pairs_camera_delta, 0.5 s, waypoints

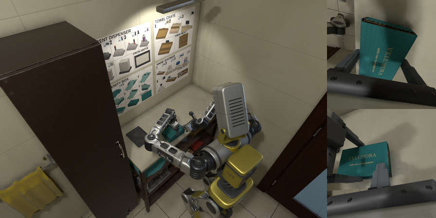R 147 138 1502, -59 21 78, 66 -45 61, 0. L 69 163 1500, 13 64 75, -67 -50 54, 98. Base. Camera 2032, 0 -72 -69

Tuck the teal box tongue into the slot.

R: position x=+1 y=+12 z=+11 rotation rx=-0.5 ry=+0.7 rz=-0.1 grip=+2 | L: position x=-6 y=-22 z=-28 rotation rx=+0.0 ry=-0.3 rz=-0.3 grip=+12 | base forward=+0 left=+0 turn_left=+0.0
